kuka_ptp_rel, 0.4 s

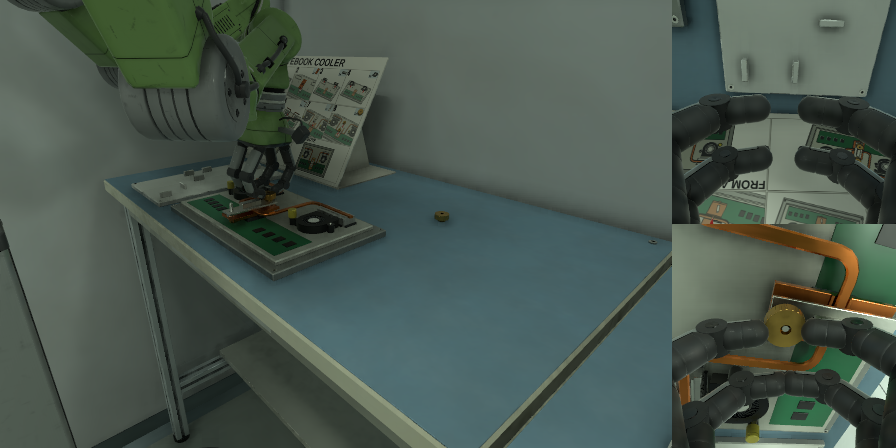R joints -43 -19 39 85 138 136 -21, 301 53 40, -12 8 -99, -96 -27 10, 18, tips 19 -16 129, 18 18 131, -18 5 129, -18 -5 129. L joints 17 -4 36 83 114 154 8, 463 318 105, 0 0 -100, -2 100 0, 15, tips 18 15 130, 18 -16 131, -18 -15 130, -18 15 130. Torso joints 835. Base. Camera -62 -585 283, 59 70 -39, 76 -65 -1

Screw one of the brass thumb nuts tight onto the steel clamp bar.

R: PTP_REL {A1 -0.47, A2 3.30, A3 -6.94, A4 5.30, A5 -3.03, A6 -0.83, A7 51.02}
R: GRIP(3.4)
R: SET_index({index_x 1.0, index_y -0.2, index_z -0.8})
L: PTP_REL {A1 0.03, A2 -0.20, A3 0.14, A4 0.13, A5 -0.07, A6 0.09, A7 -0.11}
L: GRIP(15.3)
